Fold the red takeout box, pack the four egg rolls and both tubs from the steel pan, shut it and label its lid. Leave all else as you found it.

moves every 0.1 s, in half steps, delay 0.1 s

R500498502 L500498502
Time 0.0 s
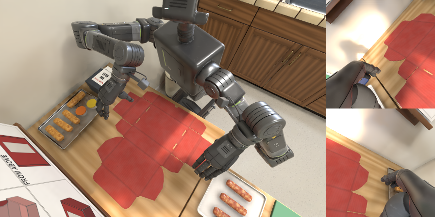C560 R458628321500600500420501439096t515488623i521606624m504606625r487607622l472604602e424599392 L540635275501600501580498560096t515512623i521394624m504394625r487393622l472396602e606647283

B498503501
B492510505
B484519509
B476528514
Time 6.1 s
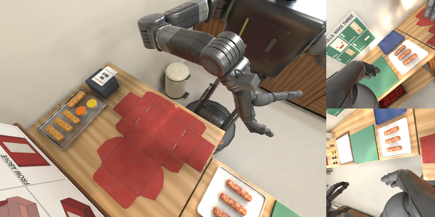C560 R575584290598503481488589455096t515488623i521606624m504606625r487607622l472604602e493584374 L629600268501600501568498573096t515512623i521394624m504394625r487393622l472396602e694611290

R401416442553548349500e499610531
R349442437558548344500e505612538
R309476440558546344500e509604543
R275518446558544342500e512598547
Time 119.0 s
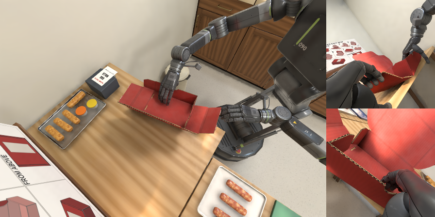C560 R511668359489597480460478411084t515497624i521597626m504593625r488598621l472598606e578629445 L573659327422563504563578496046t515483624i522422626m504421625r488423621l473421609e673644261

Rm503487501 L464462500500510500500
Rm502488501 L460466503500510500500i499500500
Rm502489501 L458468505500510500500e457480487
Rm502490501 L456470506500512498500i500500499
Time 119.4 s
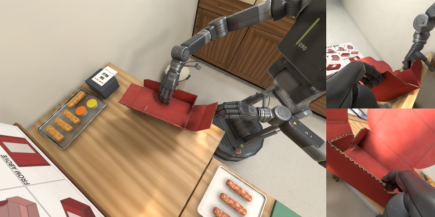C560 R511668360489597480460478411084t515497624i521597626m504593626r488598621l472598606e578629445 L565651327423563509562578491045t515483624i521422626m504423625r488423621l473421609e667641258

L454476504500512498500
Rm502491501 L452484504499512496500
L452488506499510494500i500498500
Rm502492501 L453490508499508494500
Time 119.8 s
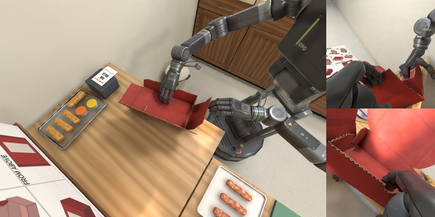C560 R511668360489597480460478411084t515497624i521597626m504594625r488598621l472598606e578629445 L556646329425564516562577486045t515483624i521424625m504423625r488423621l473421609e658636256

L458498513499506494500
Rm502493502 L464506516499502494500
L470514515499500492500
Rm502493502 L472520513498500490500
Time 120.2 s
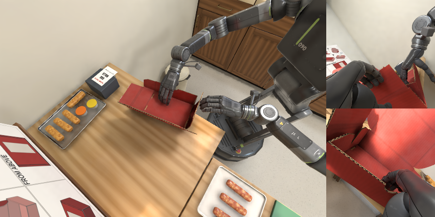C560 R511668360489598480460478411084t515497624i521597626m504595625r488598621l472598606e579629445 L547646332429568518565574482045t515483624i521423625m504423625r488423621l473421609e647634258

Rm502493502 L475524508496500487500
Rm502494502 L481526505496500487500
L488516502499500492500i500499501
hold
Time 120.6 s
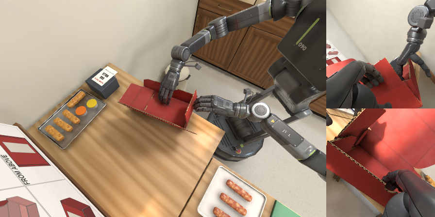C560 R511668360490598480460478411085t515497624i521597626m504595625r488598621l472598606e579629445 L543651333434573517571568481045t515483624i521423625m504423625r488423621l473421609e643633259

Rm502495502 L498502498500500498500
hold
hold
Rm502495502
